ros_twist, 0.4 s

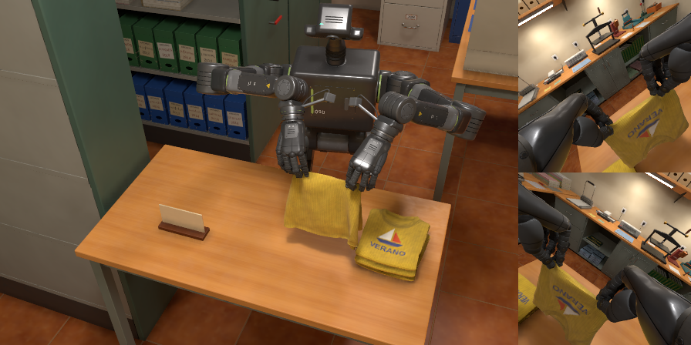R 579 -21 307, 8 19 -98, 100 0 9, 0, tips 15 39 123, 22 49 125, 5 51 126, -11 43 119, -28 49 109. L 604 111 307, 1 -21 -98, -94 34 -8, 0, tips 18 -40 124, 23 -54 127, 6 -53 125, -13 -47 122, -27 -49 109. Base. Camera 1717 157 1260, -75 -20 -64, -22 98 -5

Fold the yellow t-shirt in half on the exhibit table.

right_twist: {linear: {x: 0.061, y: -0.098, z: -0.020}, angular: {x: -0.02, y: -0.05, z: 0.00}}
right_gripper: {position: 0.000}
right_thumb: {thumb_x: 0.000, thumb_y: 0.000, thumb_z: 0.000}
right_index: {index_x: 0.000, index_y: 0.000, index_z: 0.000}
right_middle: {middle_x: 0.000, middle_y: 0.000, middle_z: 0.000}
right_ring: {ring_x: 0.000, ring_y: 0.000, ring_z: 0.000}
right_little: {little_x: 0.000, little_y: 0.000, little_z: 0.000}
left_twist: {linear: {x: 0.059, y: -0.095, z: -0.021}, angular: {x: -0.01, y: -0.05, z: 0.02}}
left_gripper: {position: 0.000}
left_thumb: {thumb_x: 0.000, thumb_y: 0.000, thumb_z: 0.000}
left_index: {index_x: 0.000, index_y: 0.000, index_z: 0.000}
left_middle: {middle_x: 0.000, middle_y: 0.000, middle_z: 0.000}
left_ring: {ring_x: 0.000, ring_y: 0.000, ring_z: 0.000}
left_little: {little_x: 0.000, little_y: 0.000, little_z: 0.000}
cmd_vel: {linear: {x: 0.000, y: 0.000}, angular: {z: 0.000}}
